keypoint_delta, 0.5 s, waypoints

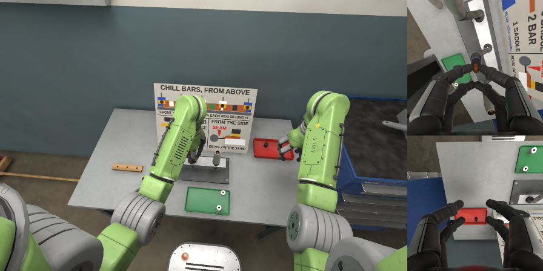R 324 612 342, 0 100 0, -100 0 8, 40, tips 18 -28 147, 18 28 147, -18 28 146, -18 -28 146. L -39 650 369, 0 100 -1, 43 1 90, 9, tips 19 13 146, 18 -12 147, -18 -6 145, -18 6 145. Base. Head 5 55. Camera 1635, 0 82 57, 100 0 0

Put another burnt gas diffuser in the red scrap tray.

R500500500t500500500i500500500m500500500r500500500 L502500506489499495511500508t500492497i500514494m500511495r500489495 B500500500 E500500
